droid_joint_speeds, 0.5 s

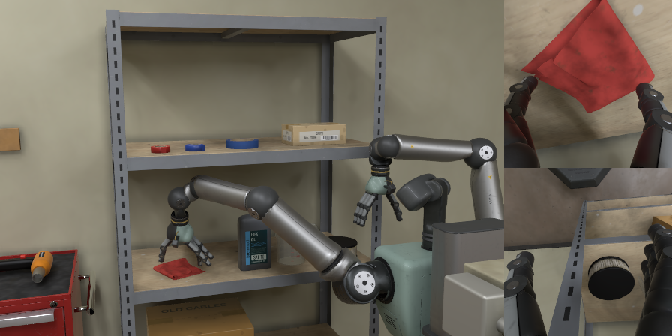R joints 169 3 -105 91 -85 79 80, 303 36 189, 0 0 -100, 0 100 0, 126, tips 0 -75 145, 23 74 147, 0 74 147, -23 74 147. L joints -22 138 -9 59 -57 60 -22, 516 674 45, 26 -2 -97, 39 92 8, 118, tips 0 68 146, 23 -104 128, 0 -67 148, -23 -102 130. Torso joints 505. Camera -1202 902 623, 95 -27 -15, -27 -96 -1

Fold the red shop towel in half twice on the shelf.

[0.00, 0.00, 0.00, 0.00, 0.00, 0.00, 0.00, 0.00, 0.000, 0.000, 0.000, 0.000, 0.000, 0.000, 0.000, 0.000, 0.000, 0.000, 0.000, 0.000, 0.02, -0.05, 0.04, 0.08, 0.01, -0.10, 0.03, 0.00, 0.000, 0.008, -0.002, 0.000, 0.000, 0.000, 0.000, -0.007, -0.002, 0.000, 0.000, 0.000, 0.000]
